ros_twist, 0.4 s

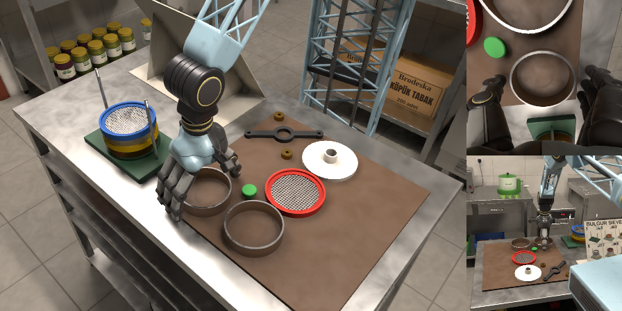R 862 5 41, 0 0 -100, 94 -35 0, 150, tips 0 -88 176, 30 85 178, 0 85 178, -30 85 178. Base. Camera 1326 393 718, -60 -40 -69, -55 84 -1

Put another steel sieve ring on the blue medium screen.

twist: {linear: {x: 0.000, y: 0.001, z: -0.005}, angular: {x: 0.00, y: 0.00, z: 0.00}}
gripper: {position: 0.144}
thumb: {thumb_x: 0.000, thumb_y: 0.008, thumb_z: 0.000}
index: {index_x: 0.000, index_y: -0.010, index_z: 0.000}
middle: {middle_x: 0.000, middle_y: -0.013, middle_z: 0.000}
ring: {ring_x: 0.000, ring_y: -0.008, ring_z: 0.000}
cmd_vel: {linear: {x: 0.000, y: 0.000}, angular: {z: 0.000}}
